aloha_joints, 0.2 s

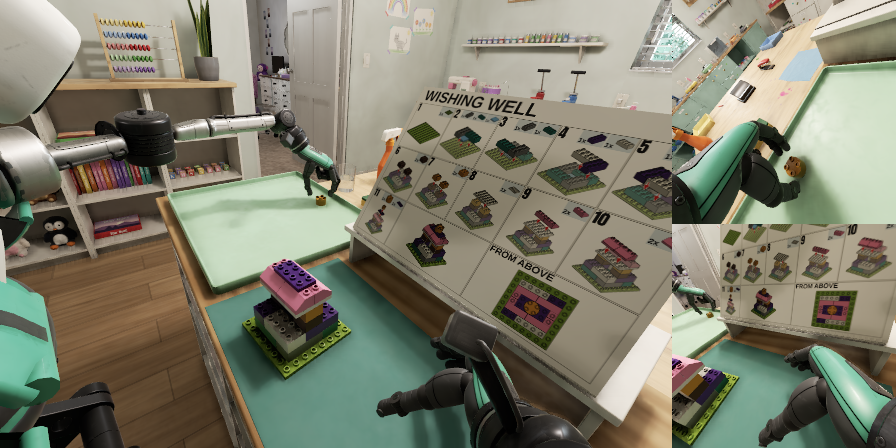R joints 92 109 -84 126 -52 33 -171, 463 -292 63, 0 70 -72, 100 0 0, 96, tips 15 -12 123, 21 106 124, 4 106 125, -13 107 122, -28 104 102. L joints 111 24 -96 28 120 -60 -43, 782 241 45, 0 -1 -100, -76 64 0, 45, tips 15 -17 125, 24 -76 126, 7 -77 126, -10 -40 66, -21 -39 59. Torso joints 101. Camera 222 -382 393, 63 62 -48, 72 -70 4
[1.945, 0.419, -1.677, 0.486, 2.098, -1.054, -0.751, 0.47, 0.015, -0.017, 0.125, 0.024, -0.076, 0.126, 0.007, -0.077, 0.126, -0.010, -0.040, 0.066, -0.021, -0.039, 0.059, 1.614, 1.894, -1.460, 2.194, -0.903, 0.582, -2.993, 1.00, 0.015, -0.012, 0.123, 0.021, 0.106, 0.124, 0.004, 0.106, 0.125, -0.013, 0.107, 0.122, -0.028, 0.104, 0.102, 0.101]

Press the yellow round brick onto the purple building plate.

[1.947, 0.419, -1.678, 0.488, 2.097, -1.053, -0.750, 0.47, 0.015, -0.017, 0.125, 0.024, -0.076, 0.126, 0.007, -0.077, 0.126, -0.010, -0.040, 0.066, -0.021, -0.040, 0.059, 1.615, 1.894, -1.461, 2.193, -0.902, 0.582, -2.993, 1.00, 0.015, -0.012, 0.123, 0.021, 0.106, 0.124, 0.004, 0.106, 0.125, -0.013, 0.107, 0.122, -0.028, 0.104, 0.102, 0.101]
